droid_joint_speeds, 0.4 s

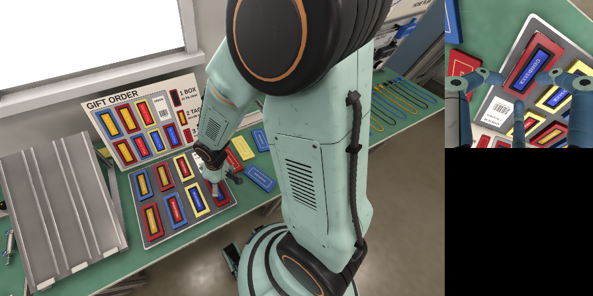R joints -13 17 139 -15 18 -62, 289 62 878, 0 -5 -100, 2 100 -5, 54, tips 0 -34 136, 31 18 136, -30 18 136. Torso joints 278. Base. Head -28 56. Camera 35 177 1516, 49 -26 -83, -47 -88 0

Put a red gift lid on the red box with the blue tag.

[0.41, 0.10, -0.26, 0.39, 0.11, -0.87, 0.48, 0.000, -0.026, 0.014, 0.022, 0.011, 0.013, -0.022, 0.012, 0.013, 0.000, 0.000, 0.000, 0.000, 0.00, 0.00]
